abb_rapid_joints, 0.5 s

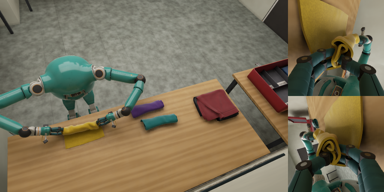R joints 79 101 -52 126 159 -34 109, 445 -125 860, 10 91 -40, -16 -38 -91, 0, tips 0 -8 143, 12 9 145, -12 8 145. L joints 83 86 -48 112 151 -52 113, 469 106 859, -10 -91 -39, 8 -40 91, 0, tips 0 7 142, 12 -9 145, -12 -7 145. Torso joints 277. Base. Camera 1097 113 2130, -48 27 -83, 37 92 8
T_ROB_R: MoveAbsJ [79.4,101.1,-51.8,126.2,159.5,-34.2,109.4], vmax, fine, tool0;
T_ROB_R: g_MoveTo 0.0;
T_ROB_R: Set_thumb [0.0,-8.0,143.0];
T_ROB_R: Set_index [11.5,8.6,144.7];
T_ROB_R: Set_middle [-11.5,7.7,144.7];
T_ROB_L: MoveAbsJ [82.7,86.2,-48.1,111.7,150.7,-51.9,113.1], vmax, fine, tool0;
T_ROB_L: g_MoveTo 0.0;
T_ROB_L: Set_thumb [0.0,6.8,142.4];
T_ROB_L: Set_index [11.5,-8.6,144.8];
T_ROB_L: Set_middle [-11.5,-7.1,144.7];
Set_torso [277.0];
Set_base [0.0,0.0,0.0];

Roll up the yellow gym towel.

T_ROB_R: MoveAbsJ [83.5,100.6,-55.0,125.4,156.6,-35.6,131.8], vmax, fine, tool0;
T_ROB_R: Set_thumb [0.0,14.2,129.5];
T_ROB_R: Set_index [11.5,-8.8,136.2];
T_ROB_R: Set_middle [-11.5,-9.1,135.9];
T_ROB_L: MoveAbsJ [86.5,88.1,-52.6,113.0,150.7,-50.4,133.5], vmax, fine, tool0;
T_ROB_L: Set_thumb [0.0,-14.1,129.5];
T_ROB_L: Set_index [11.5,10.0,135.8];
T_ROB_L: Set_middle [-11.5,10.4,135.6];
